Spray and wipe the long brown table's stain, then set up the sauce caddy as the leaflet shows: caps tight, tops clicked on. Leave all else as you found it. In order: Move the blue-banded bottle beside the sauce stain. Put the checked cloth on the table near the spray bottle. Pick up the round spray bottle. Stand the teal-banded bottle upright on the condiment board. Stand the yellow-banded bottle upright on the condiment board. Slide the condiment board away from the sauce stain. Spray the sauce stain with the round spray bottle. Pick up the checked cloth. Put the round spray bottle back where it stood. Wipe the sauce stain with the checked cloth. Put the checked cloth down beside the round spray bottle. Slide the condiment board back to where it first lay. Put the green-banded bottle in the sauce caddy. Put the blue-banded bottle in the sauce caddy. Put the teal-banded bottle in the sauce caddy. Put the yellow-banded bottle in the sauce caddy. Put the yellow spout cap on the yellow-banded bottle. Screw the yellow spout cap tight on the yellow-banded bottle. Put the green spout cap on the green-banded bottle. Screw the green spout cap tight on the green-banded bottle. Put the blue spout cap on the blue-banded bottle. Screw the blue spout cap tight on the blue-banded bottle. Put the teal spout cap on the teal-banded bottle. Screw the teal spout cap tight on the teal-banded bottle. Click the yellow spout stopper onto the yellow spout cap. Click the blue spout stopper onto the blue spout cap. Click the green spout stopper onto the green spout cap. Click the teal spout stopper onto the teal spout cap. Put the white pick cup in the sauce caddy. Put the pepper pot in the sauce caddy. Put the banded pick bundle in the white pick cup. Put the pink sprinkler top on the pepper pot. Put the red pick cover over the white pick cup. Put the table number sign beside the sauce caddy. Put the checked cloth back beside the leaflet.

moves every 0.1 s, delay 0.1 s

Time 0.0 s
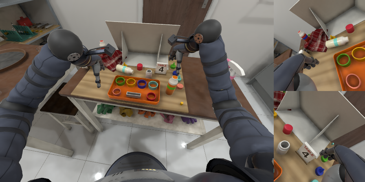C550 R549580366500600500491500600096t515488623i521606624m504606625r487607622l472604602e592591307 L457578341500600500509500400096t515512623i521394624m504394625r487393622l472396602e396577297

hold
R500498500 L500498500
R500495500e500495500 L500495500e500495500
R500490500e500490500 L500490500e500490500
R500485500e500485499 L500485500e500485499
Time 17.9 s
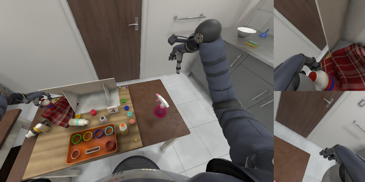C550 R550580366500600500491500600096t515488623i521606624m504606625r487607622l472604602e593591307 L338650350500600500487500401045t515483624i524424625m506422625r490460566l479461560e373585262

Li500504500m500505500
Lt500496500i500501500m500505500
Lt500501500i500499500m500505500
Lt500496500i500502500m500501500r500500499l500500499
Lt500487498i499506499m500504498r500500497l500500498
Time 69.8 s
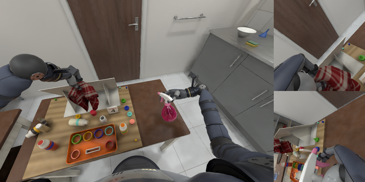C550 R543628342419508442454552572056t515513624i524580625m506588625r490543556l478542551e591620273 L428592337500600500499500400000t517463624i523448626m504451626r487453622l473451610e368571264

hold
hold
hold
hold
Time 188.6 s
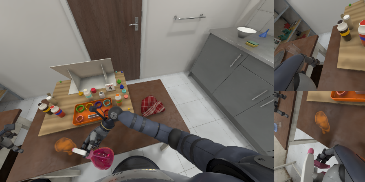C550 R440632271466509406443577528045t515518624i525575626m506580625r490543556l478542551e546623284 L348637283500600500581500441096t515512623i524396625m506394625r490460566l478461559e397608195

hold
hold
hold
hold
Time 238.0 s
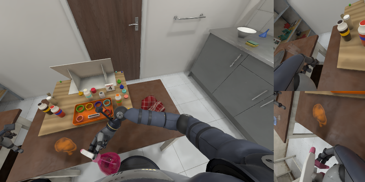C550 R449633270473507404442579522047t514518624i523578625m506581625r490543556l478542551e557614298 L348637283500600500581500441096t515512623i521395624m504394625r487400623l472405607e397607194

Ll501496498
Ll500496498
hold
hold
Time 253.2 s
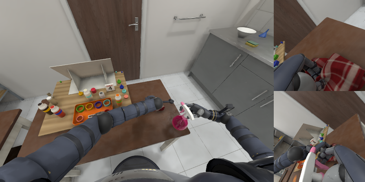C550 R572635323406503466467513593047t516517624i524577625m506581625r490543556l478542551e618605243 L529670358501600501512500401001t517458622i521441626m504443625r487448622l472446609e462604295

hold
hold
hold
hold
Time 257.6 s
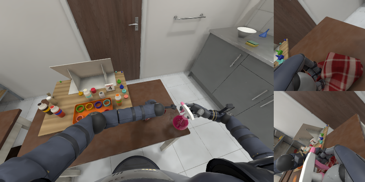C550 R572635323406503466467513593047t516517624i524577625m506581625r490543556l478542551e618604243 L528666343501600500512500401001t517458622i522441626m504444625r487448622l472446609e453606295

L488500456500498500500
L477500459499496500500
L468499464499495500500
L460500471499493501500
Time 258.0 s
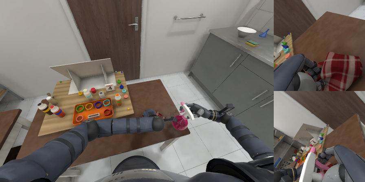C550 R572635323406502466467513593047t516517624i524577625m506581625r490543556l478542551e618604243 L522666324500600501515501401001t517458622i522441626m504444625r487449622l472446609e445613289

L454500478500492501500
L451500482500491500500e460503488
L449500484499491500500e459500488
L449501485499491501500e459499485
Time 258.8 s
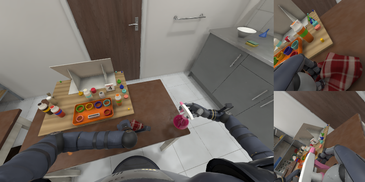C550 R570635324406502465465513593047t516517624i524577625m506580625r490543556l478542551e618605245 L482665307500600500539500408001t517458622i522441626m504444625r487449622l472446609e411615276

R476499518499496500500 L450500483499491501500e461488476
R477499517499496500500 L450500483499491501500e462485475
R477500517499496499500 L450500483500491500500e462482474
R476500518499496499500 L450500483500490500500e463478474
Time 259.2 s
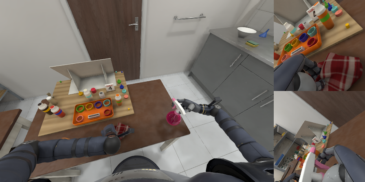C550 R560635331409502459460514590047t516517624i524577625m506580625r490543556l478542551e614609254 L460665300500600500551500414001t517458622i522441626m504444625r487449622l472446609e394610266

R476500518500496500500 L450500482500490500500e465475473
R476500517500496500500 L450500482500490501500e467473472
R476500517499496500500 L450500481500491501500e469470472
R477500518499496500500 L451500481500491500500e471466472
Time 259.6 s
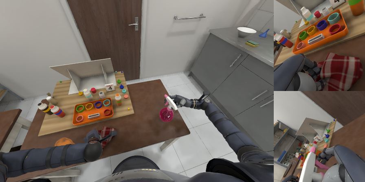C550 R550635339412501453454515587047t516517624i524577625m506581625r490543556l478542551e608612264 L439665293500600500563500423001t516458622i522441626m504444625r487449622l472446609e379599254

R479501516499496500500 L452500481500491500500e475465473
R485506511 L456503483500492500500e480468477
R493510505 L463506485500494500500
R498508502 L473510489
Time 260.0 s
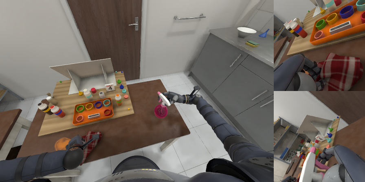C550 R542636345414501448449516585047t516517624i524577625m506581625r490543556l478542551e602613273 L419666285500600500573500431001t516458622i522441626m504444625r487449622l472446609e368585243

R500502500 L481511492500499501500
L490508495
hold
hold
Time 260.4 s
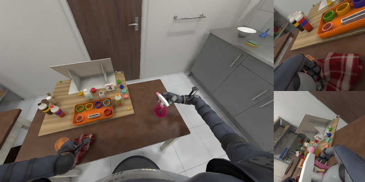C550 R541638346414501449449516585047t516517624i524577625m506580625r490543556l478542551e600614274 L410669281499600500574501433001t516458622i522441626m504444625r487449622l472446609e365580239

hold
hold
hold
L501500500
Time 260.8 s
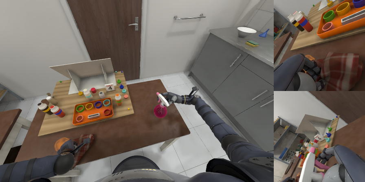C550 R541638345414501449449516585047t516517624i524577625m506580625r490543556l478542551e600614274 L410669281499600500574501433001t516458622i522441626m504444625r487449622l472446609e365580239

hold
hold
hold
Rt503528493m500492498
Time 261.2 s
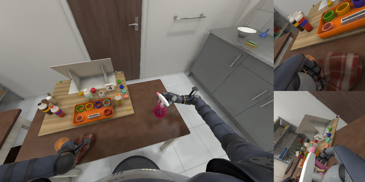C550 R541638345414501449449516585047t516517624i524577625m506581625r490543556l478542551e600614274 L410669281499600500574501433001t516458622i522441626m504444625r487449622l472446609e366580239

hold
hold
hold
hold
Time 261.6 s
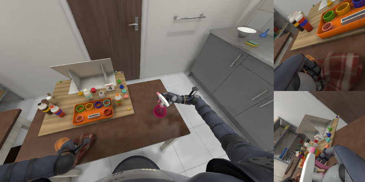C550 R541638345414501449449516585047t514517624i524577625m506581625r490543556l478542551e600614274 L410669281499600500574501433001t516458622i522441626m504444625r487449622l472446609e366580239

Rt506527493
hold
hold
hold
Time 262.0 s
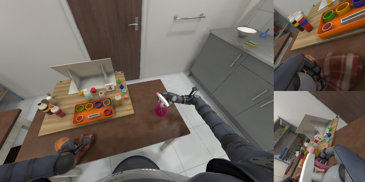C550 R541638345414501449449516585047t515517624i524577625m506580625r490543556l478542551e600614274 L410669281499600500574501433001t516458622i522441626m504444625r487449622l472446609e366580239

hold
hold
hold
hold
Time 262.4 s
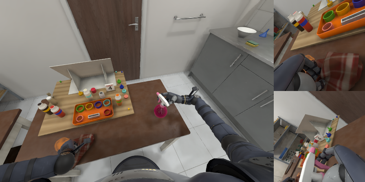C550 R541638345414501449449516585047t516517624i524577625m506580625r490543556l478542551e600614274 L410669281499600500574501433001t516458622i522441626m504444625r487449622l472446609e366580239

hold
hold
hold
hold
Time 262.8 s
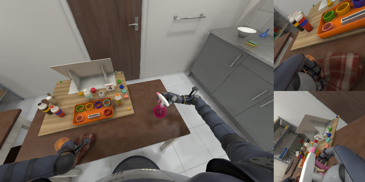C550 R541638345414501449449516585047t516517624i524577625m506580625r490543556l478542551e600614274 L410669281499600500574501433001t516458622i522441626m504444625r487449622l472446609e366580239

hold
hold
hold
hold
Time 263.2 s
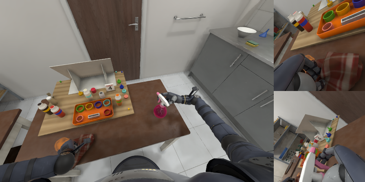C550 R541638345414501449449516585047t516517624i524577625m506580625r490543556l478542551e600614274 L410669281499600500574501433001t516458622i522441626m504444625r487449622l472446609e366580239

hold
hold
hold
hold
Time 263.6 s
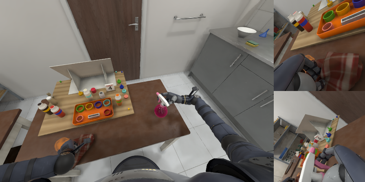C550 R541638345414501449449516585047t516517624i524577625m506580625r490543556l478542551e600614274 L410669281499600500574501433001t516458622i522441626m504444625r487449622l472446609e366580239

hold
hold
hold
hold
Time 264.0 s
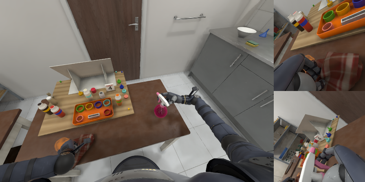C550 R541638345414501449449516585047t516517624i524577625m506580625r490543556l478542551e600614274 L410669281499600500574501433001t516458622i522441626m504444625r487449622l472446609e366580239

hold
hold
hold
hold
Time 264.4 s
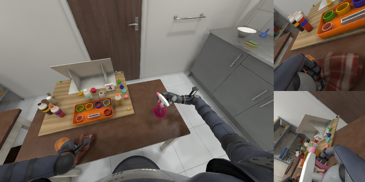C550 R541638345414501449449516585047t516517624i524577625m506580625r490543556l478542551e600614274 L410669281499600500574501433001t516458622i522441626m504444625r487449622l472446609e366580239

hold
hold
hold
hold
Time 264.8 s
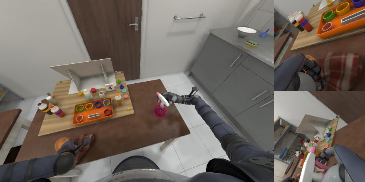C550 R541638345414501449449516585047t516517624i524577625m506580625r490543556l478542551e600614274 L410669281499600500574501433001t516458622i522441626m504444625r487449622l472446609e366580239

hold
hold
hold
hold
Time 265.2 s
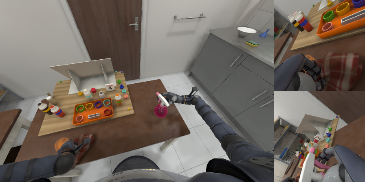C550 R541638345414501449449516585047t516517624i524577625m506580625r490543556l478542551e600614274 L410669281499600500574501433001t516458622i522441626m504444625r487449622l472446609e366580239

hold
hold
hold
hold
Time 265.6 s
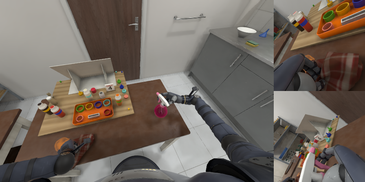C550 R541638345414501449449516585047t516517624i524577625m506580625r490543556l478542551e600614274 L410669281499600500574501433001t516458622i522441626m504444625r487449622l472446609e366580239

hold
hold
hold
hold
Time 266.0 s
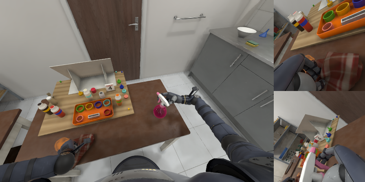C550 R541638345414501449449516585047t516517624i524577625m506580625r490543556l478542551e600614274 L410669281499600500574501433001t516458622i522441626m504444625r487449622l472446609e366580239

hold
hold
hold
hold
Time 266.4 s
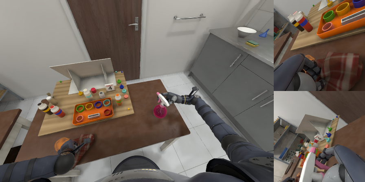C550 R541638345414501449449516585047t516517624i524577625m506580625r490543556l478542551e600614274 L410669281499600500574501433001t516458622i522441626m504444625r487449622l472446609e366580239

hold
hold
hold
hold
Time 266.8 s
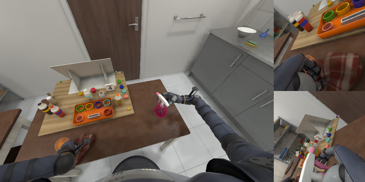C550 R541638345414501449449516585047t516517624i524577625m506580625r490543556l478542551e600614274 L410669281499600500574501433001t516458622i522441626m504444625r487449622l472446609e366580239

hold
hold
hold
R500503500
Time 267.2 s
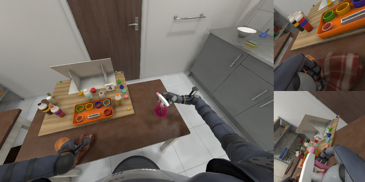C550 R541638345414501449449516585047t516517624i524577625m506580625r490543556l478542551e600614274 L410669281499600500574501433001t516458622i522441626m504444625r487449622l472446609e366580239

R500507500
R500508500
R499506500500499500500t503521496i498484497m500495499
Rt501507499i499495499m500498499
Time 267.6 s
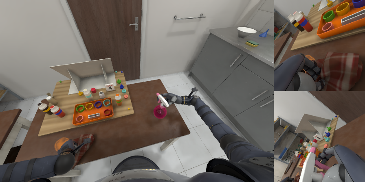C550 R541640346414501449449516585047t516517624i524577625m506580625r490543556l478542551e599614274 L410669281499600500574501433001t516458622i522441626m504444625r487449622l472446609e366580239

Rt499499500i500501500m500501500
Rt499498500i500502500m500502500
Rt500499500i500503500m499501500
Rt500500499i499503500m499501500
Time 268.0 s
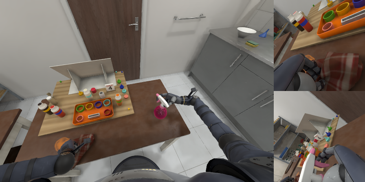C550 R541641346415501448449515584056t516511625i525579625m508585625r490543556l478542551e599615275 L410670282499600500574501433001t516458622i522441626m504444625r487449622l472446609e366580239

Rt500491500i499512500m498508500r500498504l500498503
Rt500481499i499517500m498518499r500499504l501497505
Rt500475497i500521499m498523499r500498507l500499503
Rm500512500r500500504l501499505
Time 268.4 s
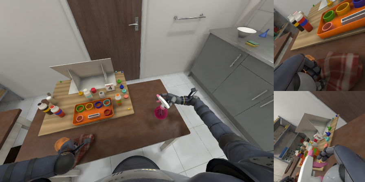C550 R541641346415501448449515584078t515501624i524592626m506596625r490542559l478540553e599615275 L410669281499600500574501433001t516458622i522441626m504444625r487449622l472446609e366580239

Rt500494499m501502500r500500503
R500500500t500502501r500500502l501499504
R502500501r500500502
R510500506m500499500
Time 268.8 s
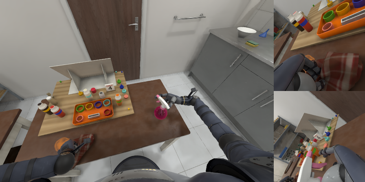C550 R541641346415501448449516584096t515485622i524606624m506607625r490541564l479539558e599615275 L410669281499600500574501433001t516458622i522441626m504444625r487449622l472446609e366580239

R518500511r500499501
R523500513t500501500r500499501
R523501514
R523501514
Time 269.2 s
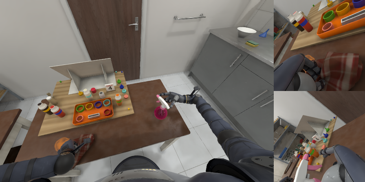C550 R548641349415501448449516585096t515487623i524606624m506607625r490540565l479539559e598612280 L410669281499600500574501433001t516458622i522441626m504444625r487449622l472446609e366580239

R521500513
R513500508
hold
R500500500
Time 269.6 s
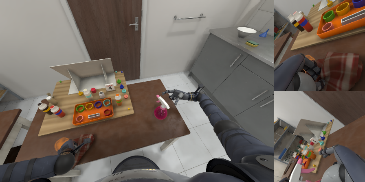C550 R556641355415501448449516585096t515488623i524606624m506607625r490540566l479539559e596608288 L410669281499600500574501433001t516458622i522441626m504444625r487449622l472446609e366580239

hold
L500501500
R500500500 L500503500
L500506500
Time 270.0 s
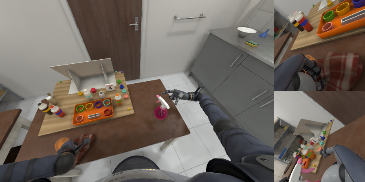C550 R556642355415501448449516584096t515488623i524606624m506607625r490540566l479539559e595608289 L410670282499600500574501433001t516458622i522441626m504444625r487449622l472446609e366580239

L500507500
L498507500
L486507506
L474507513
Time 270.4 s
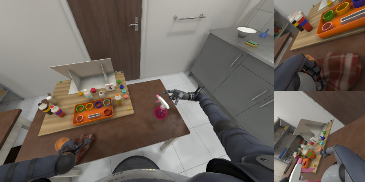C550 R556642355415501448449516584096t515488623i524606624m506607625r490540566l479539559e595608289 L410670282499600501574501433001t516458622i522442626m504444625r487449622l472446609e365581239

L468507520
L469507524
L471507526
L471507526499499500500
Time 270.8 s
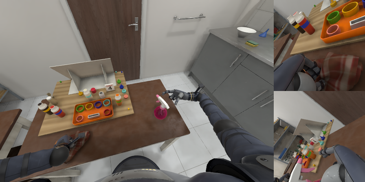C550 R556642355415501448449515584096t515488623i524606624m506607625r490540566l479539559e595608289 L401670288499600501574501433001t516459622i522442625m504444625r487449622l472446609e363575238

L469507523
L468507518
L472508504
L479508490
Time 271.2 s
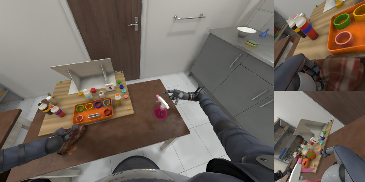C550 R556642355415501448449515584096t515488623i524606624m506607625r490540566l479539559e595608289 L388670299499600500575501433001t516459622i522443625m504444625r487449622l472446609e362571238

L496508478
L513508472
L524508469
L527509469
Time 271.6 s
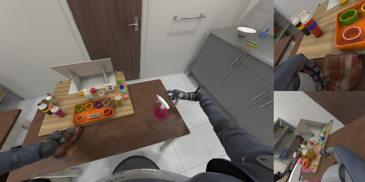C550 R556642355415501448449516584096t515488623i524606624m506607625r490540566l479539559e595608289 L386670293499600501575502434001t516458622i522441626m504444625r487449622l472446609e362568235

L527509470
L525509470
L512509470
L497509473
